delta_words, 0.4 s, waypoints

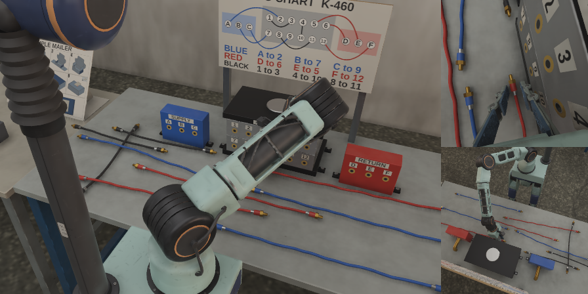R 160 904 1076, -21 95 23, 32 -16 94, 31. Base. Camera 1782, 0 61 80, 100 0 0

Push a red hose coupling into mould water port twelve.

R down 1 near 1 tipaway 0 close 31 B500500500
